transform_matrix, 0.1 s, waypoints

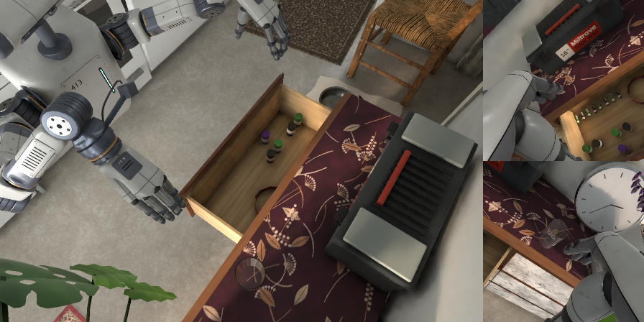R 514 -135 465, 0 0 -100, 100 0 0, 96, tips 15 -12 123, 21 106 124, 4 106 125, -13 107 122, -28 104 102. L 474 280 504, 0 0 -100, -100 0 0, 96, tips 15 12 123, 21 -106 124, 4 -106 125, -13 -107 122, -28 -104 102. Camera 804 -212 1053, -29 35 -89, 81 58 -3
right matrix: 0.000 1.000 0.000 0.514 1.000 0.000 0.001 -0.135 0.001 0.000 -1.000 0.465; gripper: 0.096; thumb: 0.015 -0.012 0.123; index: 0.021 0.106 0.124; middle: 0.004 0.106 0.125; ring: -0.013 0.107 0.122; little: -0.028 0.104 0.102
left matrix: -0.001 -1.000 0.000 0.474 -1.000 0.001 0.000 0.280 0.000 0.000 -1.000 0.504; gripper: 0.096; thumb: 0.015 0.012 0.123; index: 0.021 -0.106 0.124; middle: 0.004 -0.106 0.125; ring: -0.013 -0.107 0.122; little: -0.028 -0.104 0.102

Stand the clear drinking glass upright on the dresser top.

right matrix: 0.000 1.000 0.000 0.513 1.000 0.000 0.000 -0.136 0.000 0.000 -1.000 0.447
left matrix: -0.001 -1.000 0.000 0.474 -1.000 0.001 0.000 0.280 0.000 0.000 -1.000 0.486
